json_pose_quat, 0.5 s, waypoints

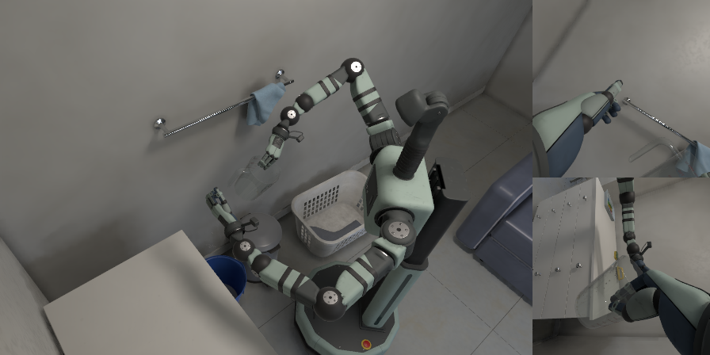R 505 -78 1102, 44 23 -87, -1 97 25, 0, tips 13 33 104, 17 44 106, 2 42 105, -10 45 103. L 611 114 1158, -4 -100 2, -97 3 -25, 0, tips 54 -80 67, 19 -67 88, 4 -70 93, -11 -66 88. Camera 472 939 2191, 2 -66 -75, -99 -11 8
{"right": {"position": [0.505, -0.078, 1.102], "rotation": [0.224, 0.024, 0.967, 0.124], "gripper": 0.000, "thumb": [0.013, 0.033, 0.104], "index": [0.017, 0.044, 0.106], "middle": [0.002, 0.042, 0.105], "ring": [-0.010, 0.045, 0.103]}, "left": {"position": [0.611, 0.114, 1.158], "rotation": [0.448, 0.418, -0.561, 0.557], "gripper": 0.000, "thumb": [0.054, -0.080, 0.067], "index": [0.019, -0.067, 0.088], "middle": [0.004, -0.070, 0.093], "ring": [-0.011, -0.066, 0.088]}}

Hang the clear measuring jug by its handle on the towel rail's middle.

{"right": {"position": [0.494, -0.124, 1.149], "rotation": [0.285, 0.258, 0.910, 0.158], "thumb": [0.016, 0.061, 0.088], "index": [0.016, 0.023, 0.096], "middle": [0.004, 0.035, 0.101], "ring": [-0.009, 0.040, 0.100]}, "left": {"position": [0.612, 0.114, 1.158], "rotation": [0.447, 0.418, -0.561, 0.557], "index": [0.019, -0.068, 0.088]}}
